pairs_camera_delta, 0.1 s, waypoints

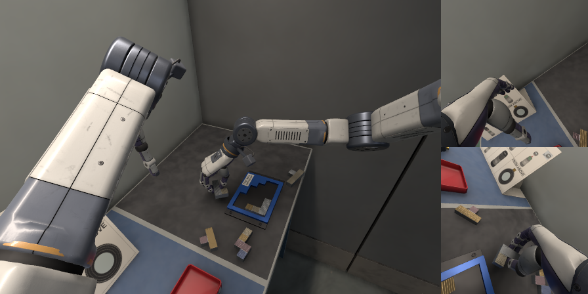R -15 133 756, 7 79 61, -98 18 -12, 16, tips 15 30 124, 23 60 126, 5 61 125, -10 43 56, -22 42 51. L -179 31 459, 6 79 60, 89 23 -40, 96, tips 15 12 123, 21 -106 124, 4 -106 125, -13 -107 122, -28 -104 102. Base. Camera 1481, -6 -79 -60

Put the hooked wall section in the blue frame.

R: position x=+16 y=-3 z=+1 rotation rx=-1.0 ry=-9.4 rz=-6.6 grip=-14 thumb thumb_x=+3 thumb_y=+27 thumb_z=-11 index index_x=-1 index_y=-15 index_z=-6 middle middle_x=+0 middle_y=-12 middle_z=-6 ring ring_x=+0 ring_y=+0 ring_z=+0 little little_x=+0 little_y=+0 little_z=+0 | L: position x=+0 y=+0 z=+0 | base forward=+0 left=-1 turn_left=+0.0
